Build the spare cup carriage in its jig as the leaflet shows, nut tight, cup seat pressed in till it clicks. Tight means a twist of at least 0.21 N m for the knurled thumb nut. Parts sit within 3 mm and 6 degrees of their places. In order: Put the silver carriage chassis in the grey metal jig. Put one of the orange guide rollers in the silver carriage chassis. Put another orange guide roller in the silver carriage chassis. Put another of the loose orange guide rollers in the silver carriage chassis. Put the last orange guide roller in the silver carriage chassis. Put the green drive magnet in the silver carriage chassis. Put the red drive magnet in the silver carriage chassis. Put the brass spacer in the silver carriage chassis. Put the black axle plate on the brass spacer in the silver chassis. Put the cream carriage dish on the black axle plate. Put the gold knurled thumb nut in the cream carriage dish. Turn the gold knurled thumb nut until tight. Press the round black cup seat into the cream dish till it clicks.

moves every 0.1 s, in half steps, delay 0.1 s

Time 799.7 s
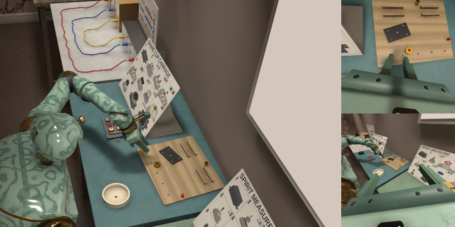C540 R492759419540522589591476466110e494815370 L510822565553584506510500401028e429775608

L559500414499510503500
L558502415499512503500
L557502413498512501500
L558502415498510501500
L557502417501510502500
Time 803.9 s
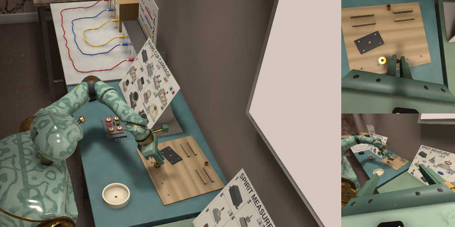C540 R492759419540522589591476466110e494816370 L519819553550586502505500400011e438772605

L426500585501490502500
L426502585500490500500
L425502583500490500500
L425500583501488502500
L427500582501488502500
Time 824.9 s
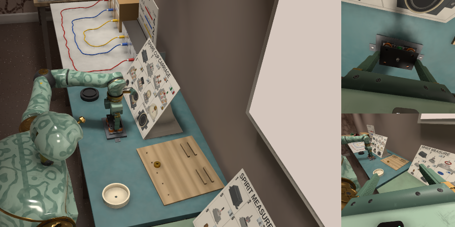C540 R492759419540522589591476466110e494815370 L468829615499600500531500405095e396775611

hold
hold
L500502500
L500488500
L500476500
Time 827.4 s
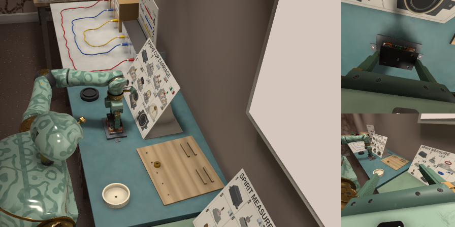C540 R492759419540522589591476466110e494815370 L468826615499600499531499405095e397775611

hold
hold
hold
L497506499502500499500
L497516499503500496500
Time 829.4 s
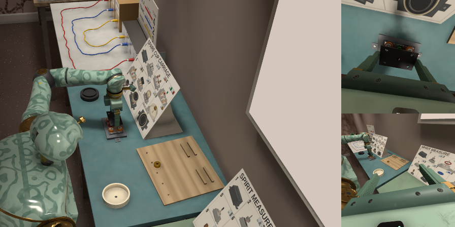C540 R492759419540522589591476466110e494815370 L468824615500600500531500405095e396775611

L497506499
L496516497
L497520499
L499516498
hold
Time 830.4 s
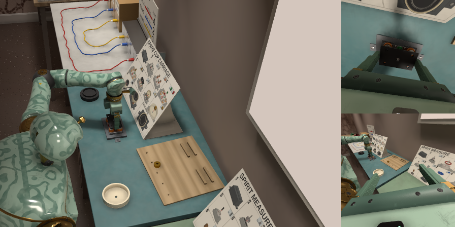C540 R492759419540522589591476466110e494815370 L467829615500600500531500405095e395776611

L498512501
L498518501e501494502
hold
hold
hold
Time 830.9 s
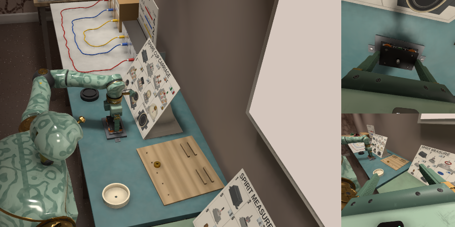C540 R492759419540522589591476466110e494816370 L467831615500600500531500405095e395775611

hold
L500502500500500500514
L500502500500500500508
hold
hold
L499494498
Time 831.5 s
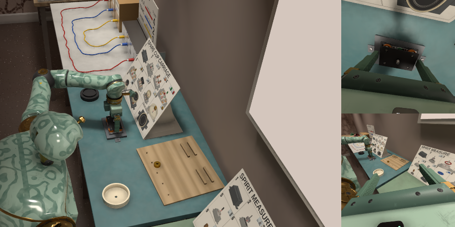C540 R492759419540522589591476466110e494816370 L467832615500600500531500405103e395775611

L499474498
L501454493
L503448462502500499500
L508456431503500496460
L511476407502500495460
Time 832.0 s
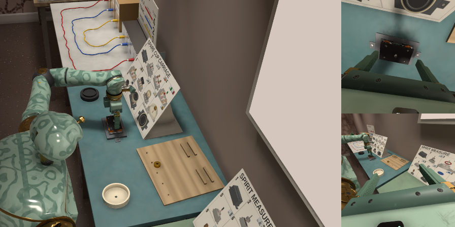C540 R492759420540522589591476466110e494816370 L468822609501600501531501405098e396774611

L512496395501500493460
L514504390501498493467
L515506392501498493500
L515506392501500493500
L514504390499500494500
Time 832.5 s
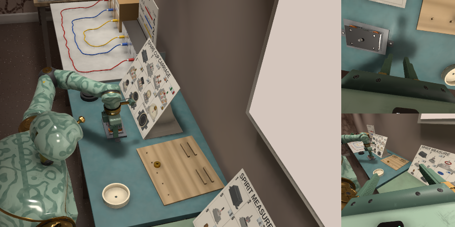C540 R492759419540522589591476466110e494816370 L472821581507600504532501405030e406773612

L514504390499498494500e577488497
L514504390501498493500
L514504390501500493500
L514504390500500491500
L514504390498500492500
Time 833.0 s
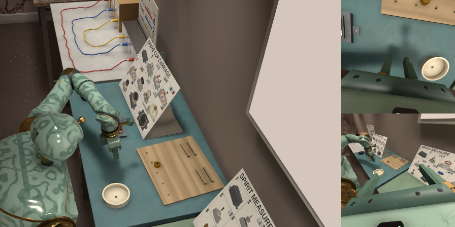C540 R492759419540522589591476466110e494815370 L477822551514599506533501406030e434770607

L515504392499500494500
L514504390501498493500
L514504390501498493500
L514502390501500493500
L513502397499500494500
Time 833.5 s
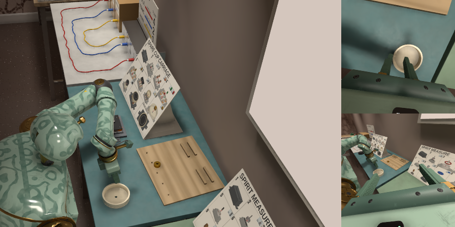C540 R492759419540522589591476466110e494815370 L481823521521597509534501406030e465769585

L509502421499500494500
L506502445
L504502473
L501500493
hold
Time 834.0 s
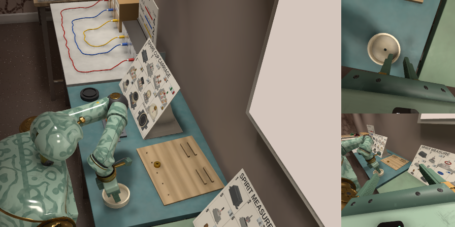C540 R492759419540522589591476466110e494815370 L483824505524597509534501406030e474769572

hold
L506520499
L513540500
L513542500
L509536500499502498500
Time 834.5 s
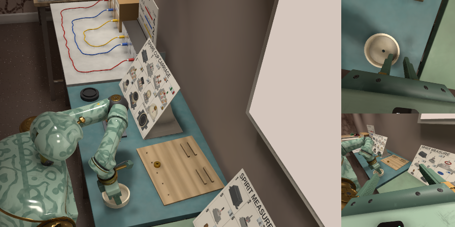C540 R492759419540522589591476466110e494815370 L485830505524597509534501406030e474773572

L504532500
L503526501
L500516500
hold
hold
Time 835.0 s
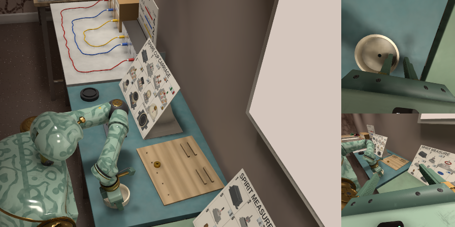C540 R492759419540522589591476466110e494815370 L486837505525597509533500406030e474777572

L500498500500500500470
hold
hold
hold
hold
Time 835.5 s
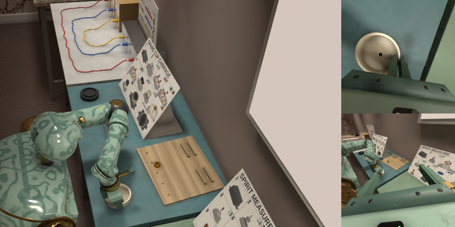C540 R492759419540522589591476466110e494815370 L486837505524597509533500406007e474777572

hold
L498476501
L499448503
L499424512
L497416529503498501500
L496438563503490501500
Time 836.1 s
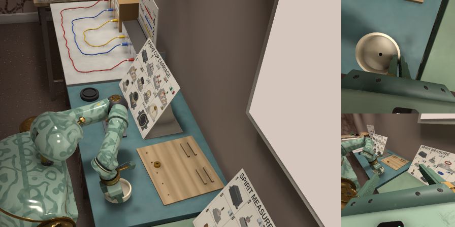C540 R492759419540522589591476466110e494815370 L486824507525597508533500406007e472767576

L493474593500484500500
L493492609500482500500
L493498614502480499500
L491500610503480501500
L491500610503482501500
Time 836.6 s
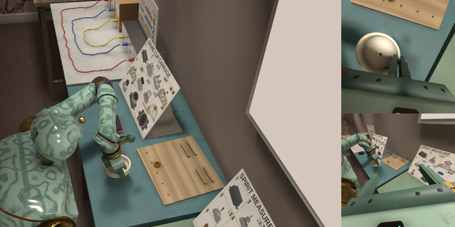C540 R492759419540522589591476466110e494816370 L484818534523597511547499412007e449767599

L492500612503482501500
L493500609503480501500
L493500611503480501500
L493498611502480499500
L492498612502480499500
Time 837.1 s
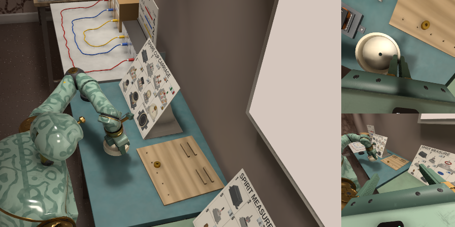C540 R492759419540522589591476466110e494816370 L482818564520597515562500421007e421770610

L492500612503480501500
L493500611503482501500
L493500611503482501500
L493500609502480499500
L493502602502482499500
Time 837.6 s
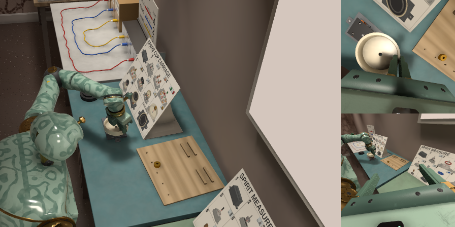C540 R492759419540522589591476466110e494815370 L480818595517597519575500434007e403773612

L493510575503488501500
L495518543503494501500
L498514519
L500504504500498500500
hold
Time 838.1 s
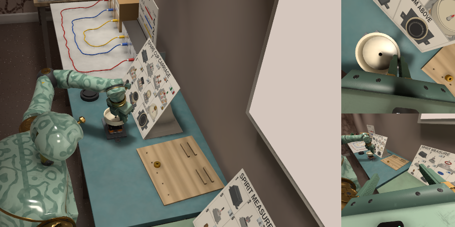C540 R492759419540522589591476466110e494815370 L479822609516597521580500440007e400774612

L500498500
L497500499
L493500495
L487500491
L489504492
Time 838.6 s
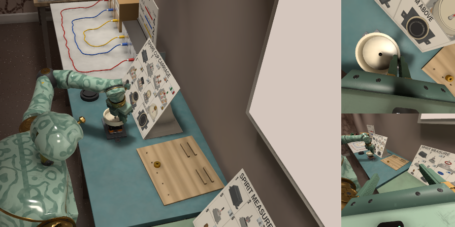C540 R492759419540522589591476466110e494815370 L477822608516597521580500440007e398775612

L496510496
L500516500
L500518500
L499516498
L497514499
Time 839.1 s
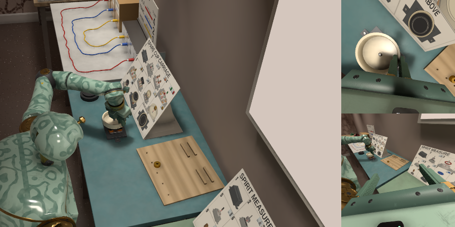C540 R492759420540522589591476466110e494815370 L477826608516597521580500440007e398776612

hold
hold
L500500500
hold
L500500500500500500514
L500500500500500500510
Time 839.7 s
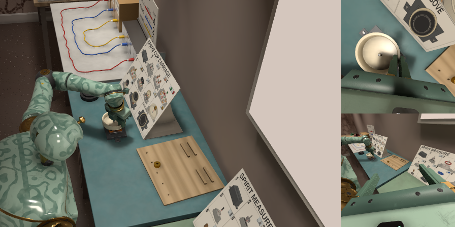C540 R492759419540522589591476466110e494815370 L477827608515597521580500440021e398776612

hold
hold
L499496498
L499476498
L503456496e509484500
L519452479498490501500e532476502
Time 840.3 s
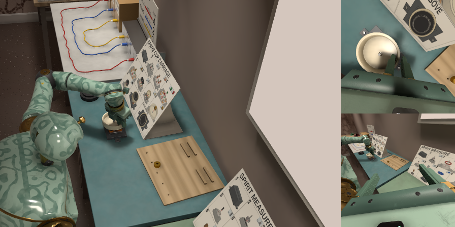C540 R492759419540522589591476466110e494815370 L477824608515597521580500440017e399774612

L536462457496480504525
L552486440492474506500
L559506434489468505500
L560514432488466504500
L559516430490466503500
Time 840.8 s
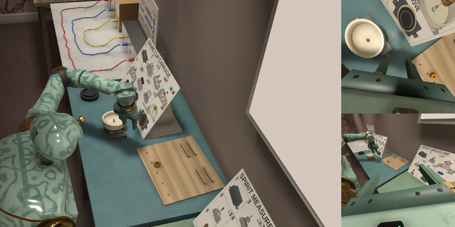C540 R492759419540522589591476466110e494816370 L490819594507598517592500460042e421771610

L559516430488466504500
L560514432487466502500
L560514432489466501500
L560514432489466501500
L560514432488466499500
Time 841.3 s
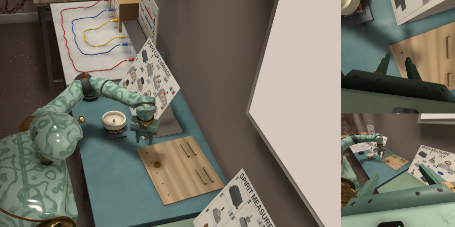C540 R492759419540522589591476466110e494816370 L506823575500600508600501492042e445774602

L556514438488470499500
L543510451490476498500
L530506467494484496500
L514502484496492497500
hold
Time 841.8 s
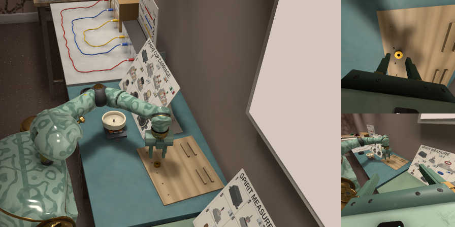C540 R492759419540522589591476466110e494816370 L519826561499600500599501515042e455778594

hold
hold
L500516500
L499532498
L499536498
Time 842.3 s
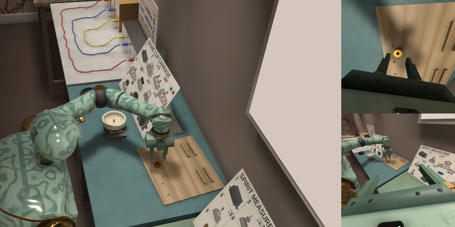C540 R492759419540522589591476466110e494816370 L519829561500600500599500516042e455781594

L499534498
L499528498
L498524501
L498512501
hold
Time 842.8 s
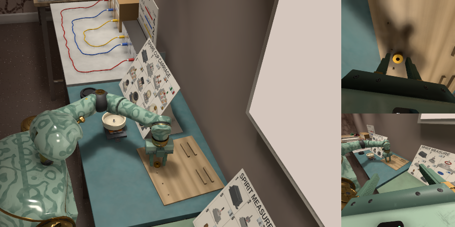C540 R492759419540522589591476466110e494816370 L519837561500600500599500515042e455785594

hold
L500498500500500500460
L500500500500500500460
L500500500500500500470
hold
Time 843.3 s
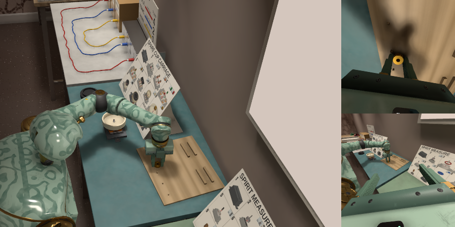C540 R492759419540522589591476466110e494816370 L519837561500600500599500515027e455785594

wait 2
L497476499
L498450501
L493424508502498499500
L482414518500496500500
L460438540500484500500
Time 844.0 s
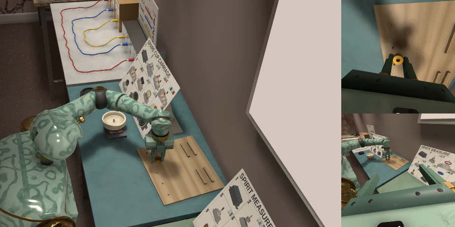C540 R492759419540522589591476466110e494816370 L518825562500600500599500517027e453776596

L440470564501468502500
L434490574501464502500
L433496576500462500500
L431500576501462502500
L430500574501462502500
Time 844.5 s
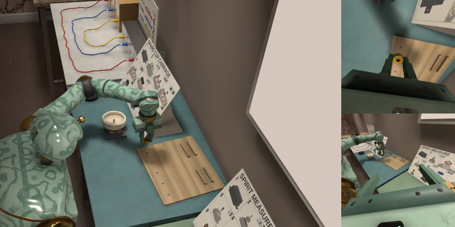C540 R492759419540522589591476466110e494816370 L501818580501600500589499545027e433776607

L432500573500462500500
L431500576500462500500
L431500576501464502500
L433500572501464502500
L435500571501464502500
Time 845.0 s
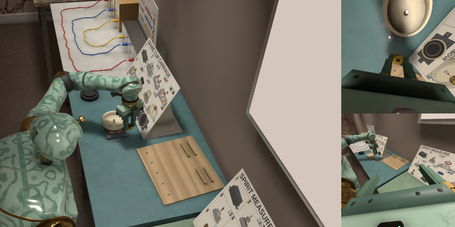C540 R492759419540522589591476466110e494816370 L482819600500600500568500574027e410776612

L440502567501466502500
L456512547500478500500
L474522524500490500500
L489516510501496502500
hold
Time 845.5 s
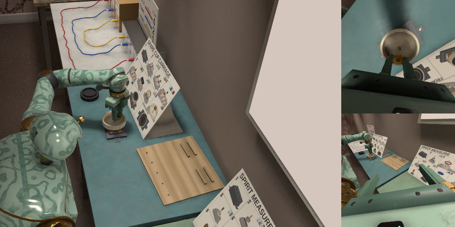C540 R492759419540522589591476466110e494816370 L470822613500600500550500586027e399777612

L500500500
hold
L498500501
L489500505
L480502510
L482506509
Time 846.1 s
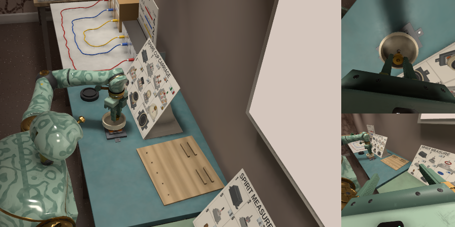C540 R492759419540522589591476466110e494816370 L468823615500600500550500587027e397777611

L491510505
L498512501
L499512498
L499512498
L500512500
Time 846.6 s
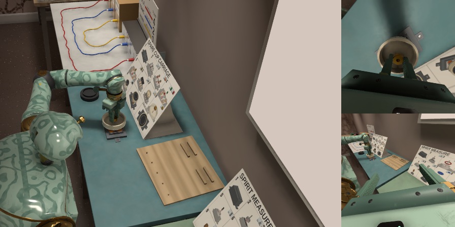C540 R492759419540522589591476466110e494816370 L467826615499600500550500586027e396777611

L500508500
hold
hold
L499500498499544498500
L499500498499588498500
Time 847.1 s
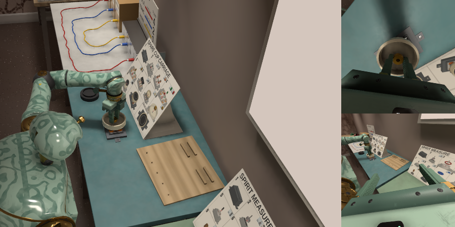C540 R492759419540522589591476466110e494816370 L467827615500600500561500579027e395778611

L499500498500604500500
L499500498500606500500
L499500498500606500500
L499500498500604500500
L497500499500604500500
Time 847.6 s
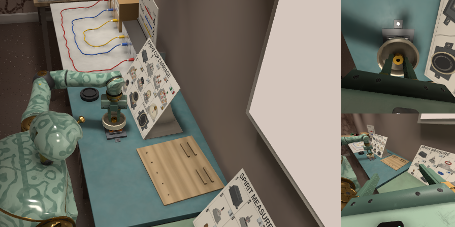C540 R492759419540522589591476466110e494816370 L467827615500600500600500491027e395777611

L497500499500604500500
L497500499500604500500
L497500499500604500500
L497500499500604500500
L497500499500604500500
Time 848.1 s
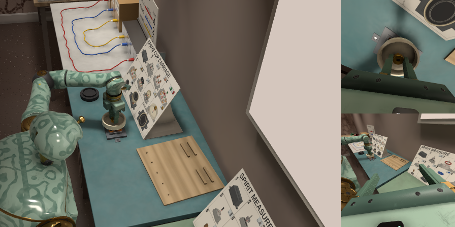C540 R492759419540522589591476466110e494816370 L467827615500600500545500411027e395777611

L498500501500604500500
L498500501500604500500e499492503
L498500501500604500500
L499500503500606500500
L499500503500606500500
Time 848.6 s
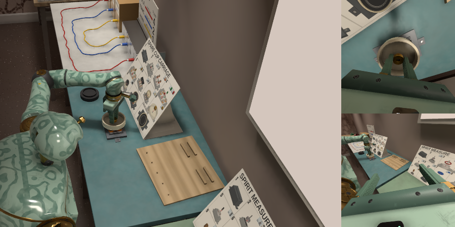C540 R492759419540522589591476466110e494816370 L467827615500600500448500414027e395776611

L499500503500604500500
L501500502500604500500
L500500500500604500500
L500500500500606500500
L500500500500606500500
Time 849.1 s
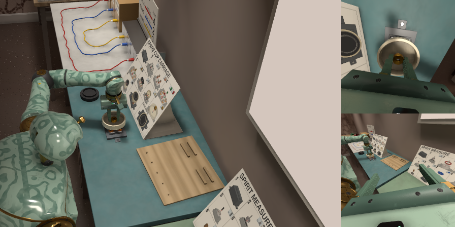C540 R492759419540522589591476466110e494816370 L467827616500600500400500497027e395776611

L502500499500604500500
L502500499500598500500
L502500499500560500500
L500500500500522500500
hold
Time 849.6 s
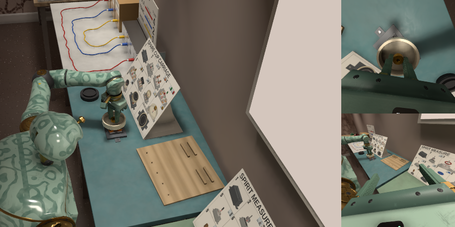C540 R492759419540522589591476466110e494816370 L467828616500600500420500560027e395776611

hold
L500500500500500500514
L500500500500500500509
hold
hold
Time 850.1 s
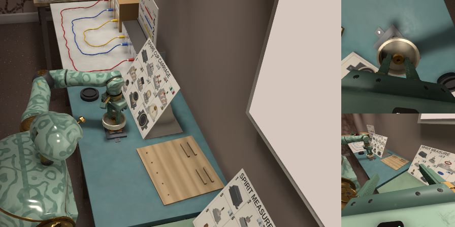C540 R492759419540522589591476466110e494816370 L467828616500600500420500560036e395776611

L500500500500492500500
L500500500500454500500
L499500498500414500500
L499500498500396500500
L498498501500392500500e501494502
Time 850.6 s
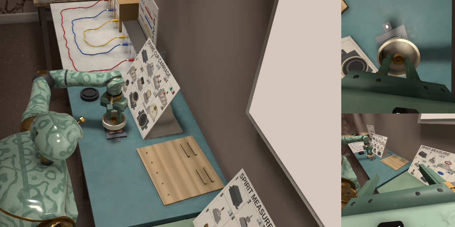C540 R492759419540522589591476466110e494816370 L467828615500600500401500510036e395777611

L498498501500392500500
L499498498500394500500
L499500498500392500500
L500500500500392500500
L500500500500394500500
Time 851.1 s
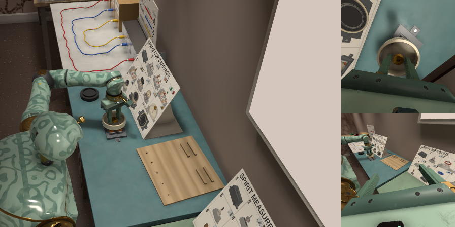C540 R492759419540522589591476466110e494816370 L467828616500600500440500420036e395776611

L499500498500392500500
L499498498502394499500
L498498501500392500500
L498500501500392500500
L500500500500394500500
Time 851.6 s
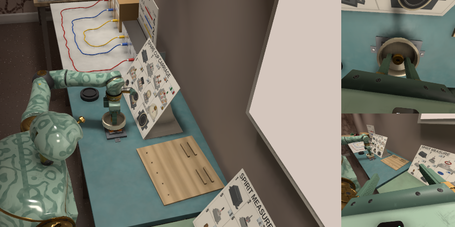C540 R492759419540522589591476466110e494816370 L467828616500600500539500408036e395777611

L499500498500392500500
L499498498500394500500
L499498498500392500500e501494502
L500500500500394500500
L498500501500394500500
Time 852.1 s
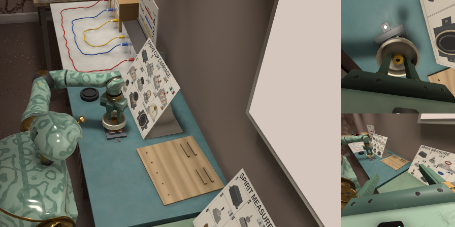C540 R492759419540522589591476466110e494816370 L467828615500600500599500486036e395777611

L498500501500394500500
L499498498500392500500
L499498498500392500500
L500500500500392500500
L500500500498394501500
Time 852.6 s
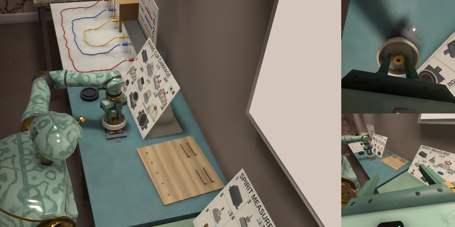C540 R492759419540522589591476466110e494816370 L467828615500600500563500578036e395778611

L499498498500394500500
L499500498500402500500
L498500501500440500500
L498500501500480500500
L500498500
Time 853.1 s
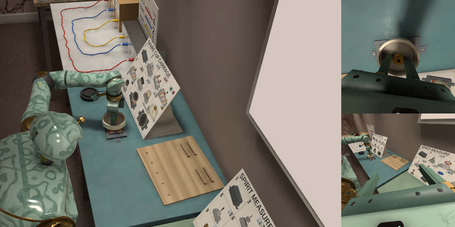C540 R492759419540522589591476466110e494816370 L467828615500600500499500600036e395778611

L500498500500500500464
hold
hold
hold
L499500498500508500500
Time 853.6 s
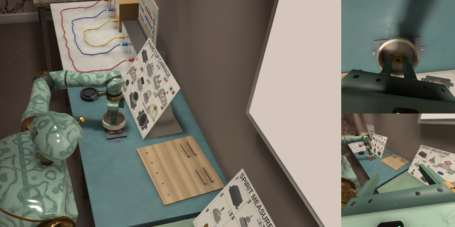C540 R492759419540522589591476466110e494816370 L467828615500600500499500600027e395778611

L499500498500546500500
L499500498500588500500
L500500500500604500500
L500500500500606500500
L500500500500606500500
